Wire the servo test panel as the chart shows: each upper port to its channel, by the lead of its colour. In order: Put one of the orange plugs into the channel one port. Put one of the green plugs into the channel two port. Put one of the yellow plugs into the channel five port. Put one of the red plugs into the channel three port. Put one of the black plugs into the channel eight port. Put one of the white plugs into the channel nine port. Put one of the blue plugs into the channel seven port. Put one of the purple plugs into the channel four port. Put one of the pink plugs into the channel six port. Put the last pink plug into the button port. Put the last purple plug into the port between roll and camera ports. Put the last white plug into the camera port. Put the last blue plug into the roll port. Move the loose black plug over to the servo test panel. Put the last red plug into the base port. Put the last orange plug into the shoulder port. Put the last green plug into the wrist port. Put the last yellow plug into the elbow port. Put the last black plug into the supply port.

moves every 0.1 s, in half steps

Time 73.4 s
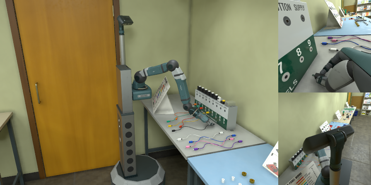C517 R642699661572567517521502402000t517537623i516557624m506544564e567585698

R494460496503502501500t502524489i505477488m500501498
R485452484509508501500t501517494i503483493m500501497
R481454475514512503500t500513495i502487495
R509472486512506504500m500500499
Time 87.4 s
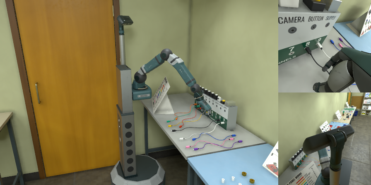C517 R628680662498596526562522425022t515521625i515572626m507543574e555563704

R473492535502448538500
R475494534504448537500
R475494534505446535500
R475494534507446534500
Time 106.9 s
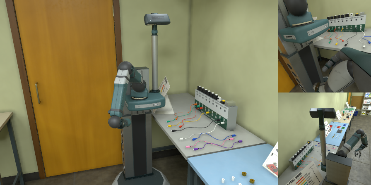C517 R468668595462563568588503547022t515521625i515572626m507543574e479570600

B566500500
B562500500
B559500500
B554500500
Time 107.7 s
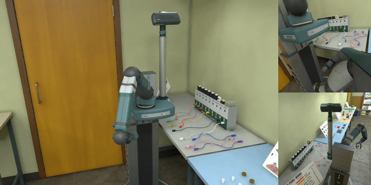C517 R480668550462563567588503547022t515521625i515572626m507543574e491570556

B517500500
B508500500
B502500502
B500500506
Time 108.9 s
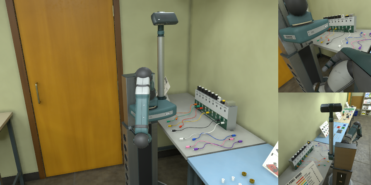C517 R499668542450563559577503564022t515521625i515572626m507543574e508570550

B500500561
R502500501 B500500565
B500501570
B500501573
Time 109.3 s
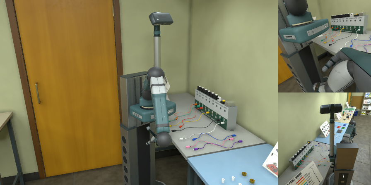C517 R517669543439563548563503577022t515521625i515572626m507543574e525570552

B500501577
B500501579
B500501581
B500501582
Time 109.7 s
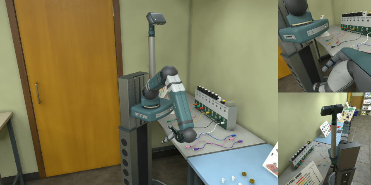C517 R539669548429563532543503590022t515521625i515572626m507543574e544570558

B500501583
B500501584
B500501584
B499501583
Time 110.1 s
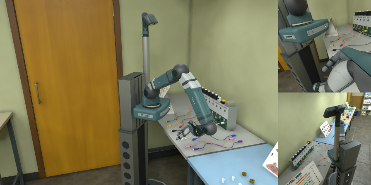C517 R560669558424563513518503598022t515521625i515572626m507543574e563570570

B499501582
B500501581
B500501578
B500501575
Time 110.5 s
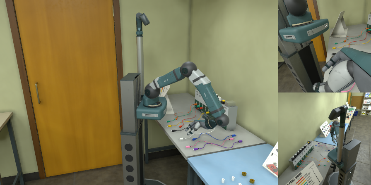C517 R577669574423563493494503600022t515521625i515572626m507543574e577570586

B499501572
B499501568
B499501564
B500501559
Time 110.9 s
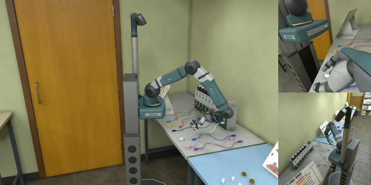C517 R588668590426563477473503596022t515521625i515572626m507543574e585570601

B500501554
B499501549
B499501543
B500501538
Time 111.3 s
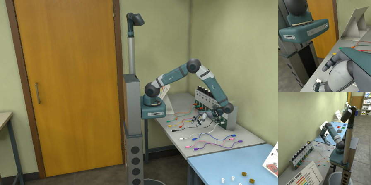C517 R594668603430563466459503591022t515521625i515572626m507543574e590570614

B500501531
R501500498 B499501524
B499501518
B500501512
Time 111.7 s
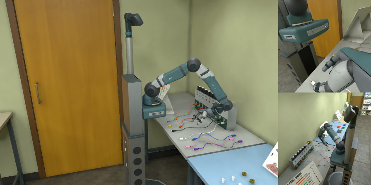C517 R596668609433563461452503588022t515521625i515572626m507543574e591570620

hold
hold
hold
hold
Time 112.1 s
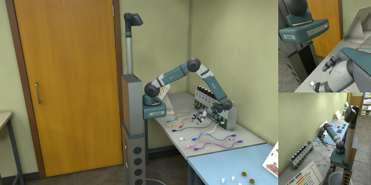C517 R597668610433563461451503587022t515521625i515572626m507543574e591570621

R500500500
hold
hold
R501484498 B500500500
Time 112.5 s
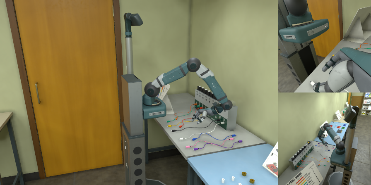C517 R596668610433563461451503587022t515521625i515572626m507543574e591570621

R503476495500502500500
R505514485501504503500
R509562478500506504500
R511588474501508507500
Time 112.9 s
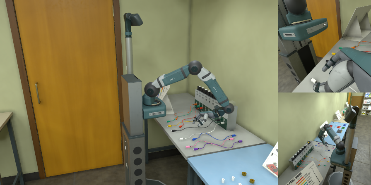C517 R598674606430562464455501589022t515521625i515572626m507543574e593575618

R509590478503506508500
R505580485501504507500
R504568493500502504500
R502552496
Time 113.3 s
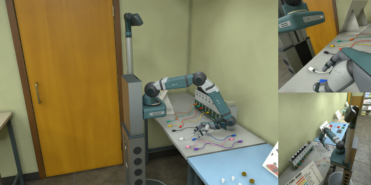C517 R599691603426558467458497591022t515521625i515572626m507543574e599592613

R500534500
R500516500
hold
R500500500500500500500
hold
R499502502498500499500t500506500i500494500
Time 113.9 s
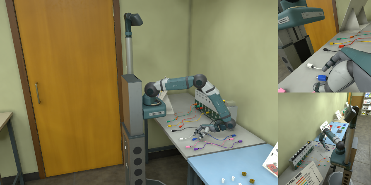C517 R599694603426558467458498591022t515521625i515572626m507543574e600596612

R492508507496500496500
R486516515490500493500t500506500i500493500
R486522515488502492500t500504499i501494499
R488524510489502495500t501514496i502485496m500500498
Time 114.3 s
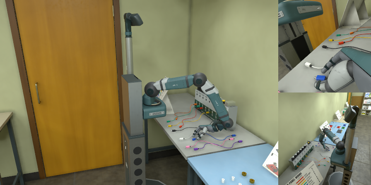C517 R597698606428559464458505591012t516527625i515565626m507543574e600594614

R494520504495502497500t500505499i501494499m499500500
R497514501t501516495i502484494m500500498
R500510500t499499500i499501500m500500501
Rt500511496i501490496m500500498
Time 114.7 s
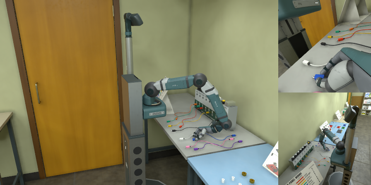C517 R596701606429559463459508591001t517534623i516556623m506543573e601596614

Rt501520492i503482492m500500497
Rt501524490i504479490
Rt503531485i506472485m500500497
Rt503532484i506472484m500500497
Rt503533484i506470483m500500497
Rt503534483m500500497
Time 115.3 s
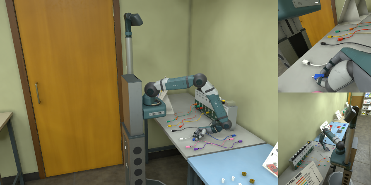C517 R596701606429559463459508591000t516535622i517555623m506544568e601596614

Rm500500497
Ri506469482m500500497
R500500500
R499492502m500501498
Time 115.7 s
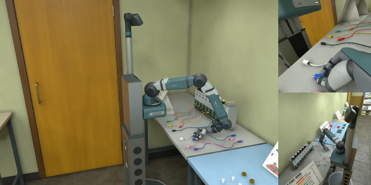C517 R596701606429559463459508591000t516536623i517556624m507544565e601596614

R501484503498500499500
R506474510496498498500t503527488i505474486m500501498
R511468519490498497500t502520492i503480491m500501497
R517468529473506496500t502513496i502487495
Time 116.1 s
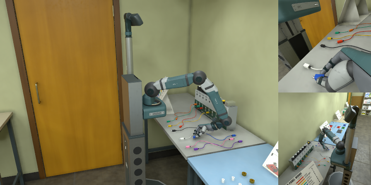C517 R597696608430559460458512590000t515536623i517556624m507545563e600590617

R522470538457516492500m500501499
R524478541448522488500t502515495i500485494
R524484541449528486500t503520492i503481491m500500501
R524488537450532484500t503524490i504477489
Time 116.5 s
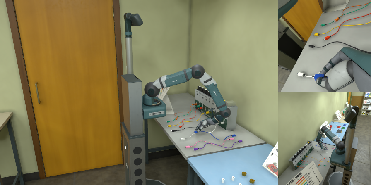C517 R602690617427548451475547585001t515535623i516557624m507546561e599582626

R522492531453536481500t504527488i505474487
R522494527456540480500t504530485i506471484
R521494526459542479500t505533482i506468481
R519494525461544480500
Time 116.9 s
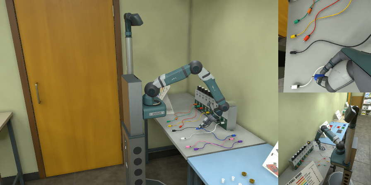C517 R607689625420543458506575566000t515536623i517556624m507545562e596575631

R519494525465546480500t505533483
R518496522468548479500t505532483
R519496521469550478500
R517496520471550477500
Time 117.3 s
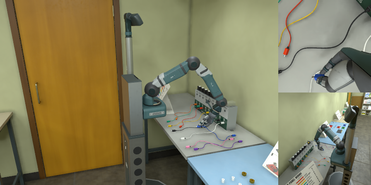C517 R611688631415547477537585537000t516536623i517556624m507545562e592569633

R514496521475552479500
R514494521478554478500
R515494519480554477500
R514496521482554478500
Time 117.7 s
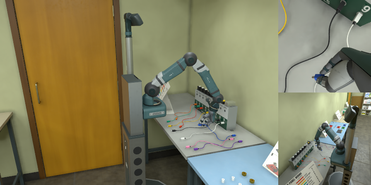C517 R615687637419559501559581501000t516536623i517556624m507545562e587562635

R513498522485556477500
R512496521487556476500
R512496521489556477500
R512498521494556477500
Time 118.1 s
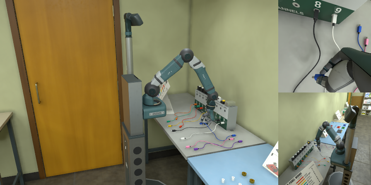C517 R618687643437573525565568467000t516536623i517556624m507545562e581556637

R511500523496556476500
R510500525499558475500
R510498525502558474500t505529486i506471484
R510500525506556474500t504523490i504476488
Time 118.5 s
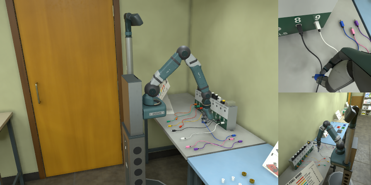C517 R622687649468583546556556439000t516536623i517556624m507545562e576551639

R511502528510556476500t503517493i503482492
R512504530512556475500t502512496i502487495
R512504530517554475500
R513506531521554477500
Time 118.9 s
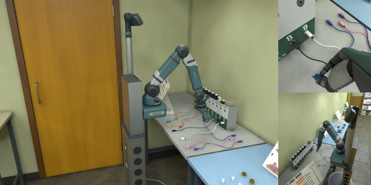C517 R626688656506580560537554424001t517535623i516556624m507545562e575550643

R515508532525552477500
R519508534528550476500t502516495i503485494
R522510536531550478500t502518494i503483493
R530510538535548479500
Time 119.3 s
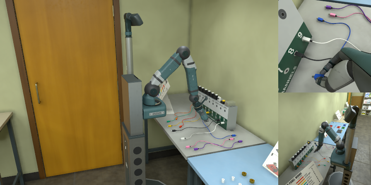C517 R632689663543563565518565426001t517535623i517557624m507545562e579554648

R534512535536544482500i503482493
R535510529531534487500t502521492i504478491
R534508521523524489500t502525489i505475488
R529504514512512495500t502519493i503481492
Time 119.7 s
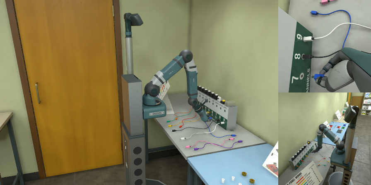C517 R640690669566542562508579439000t517535623i517556625m507545562e584560653

R525502508505504498500t501515494i502484493
R514502503
R504500500500500500500t502516494i496484493
R500500500
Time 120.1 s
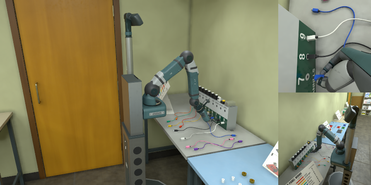C517 R644691671568540562507580440001t515535623i516556625m507545562e585562653

hold
hold
hold
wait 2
R502500501
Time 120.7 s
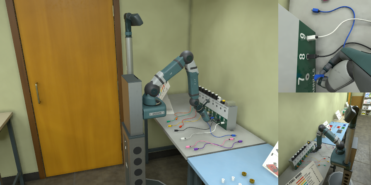C517 R644691671567540562507580440001t515535623i517556625m507545562e585562653

hold
R500500500
hold
R503500499
R508500497501502498500
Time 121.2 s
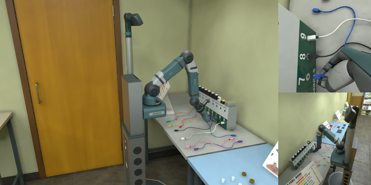C517 R644691671568540562507580440001t515535623i517556625m507545562e586562653

R512500499503504499500
R511498501
R512498504
R512496504
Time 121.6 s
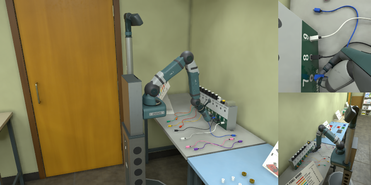C517 R647690671569539561506581441001t515535623i517556625m507545562e586562653

R509498504
R510496507501500498500t503519493i503481492
R513496509t503523492i503477490
R515496510t504526489i503474486
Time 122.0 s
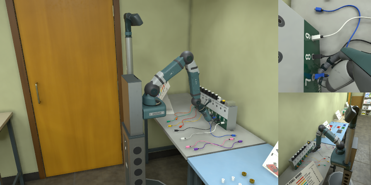C517 R648690672569539561506581441000t513538623i521557625m507545562e586562653

R515496510t506528487i500470483
R515498510t509531485i504466480
R514496512t510534482i507463478
R514494512501500498500i508464478
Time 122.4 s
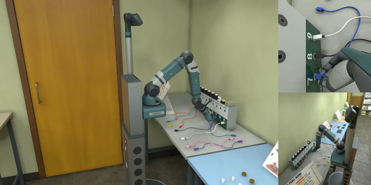C517 R649689672569539561506581442000t512537623i516557625m507545562e586562654

Rt510535481
R514500507
R515502505
R515504505
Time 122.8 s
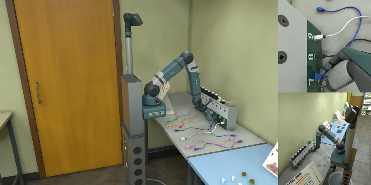C517 R650690672569539561506581442000t512537623i516557625m507545562e586562653

R513504504
R511500505
hold
hold
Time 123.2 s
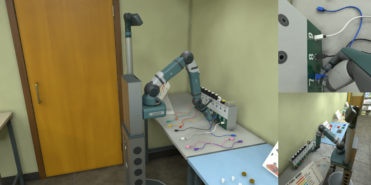C517 R650690672569539561506581442000t512537623i516557625m507545562e586563654

R507500504t506519493i504481492
R504502502t500500501i500499500
R504500502500500500500t499498500i497502500
R504502502t501495500i492508501
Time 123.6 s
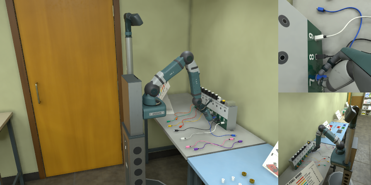C517 R650689672569538561506581442001t511535624i518556625m507545562e586563653

Rt502490500i495512500m500499503
Rt504489500i497513500m500498505
Rt503492501i498508500m500498508
Rt502497501i499504500m500499504
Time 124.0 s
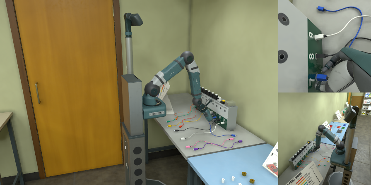C517 R650690672569539561506581442016t515525624i515569625m507543568e586563654

Rm500500502
Rt500499500i499502500m500500502
R488496492t500496500i500506500
R472490479500502500500i500506500
R461480458497504496500m500500502
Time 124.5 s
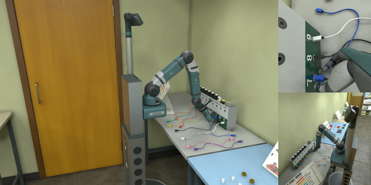C517 R647689670569539561506581441021t515522624i515574625m507543571e585561653

R455470437492502494500i501500500m500501504
R461466422487500491500i500498500
R473466411481498488500
R487470404478498487500i500498500
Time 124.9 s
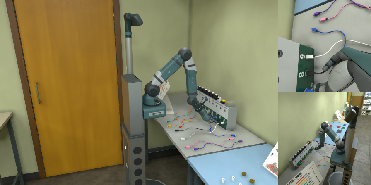C517 R639682654572540557511574434023t515521624i515574625m507544574e580555644

R501474400473496487500
R513482397469494487500
R522488397466494488500
R532496400465492489500
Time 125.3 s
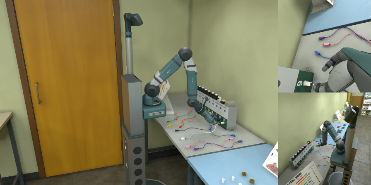C517 R641678633574545551521556420022t515521624i515573625m507544575e579554632

R542502402462492490500
R549510406462490492500
R556516410462490495500
R560522416464490496500
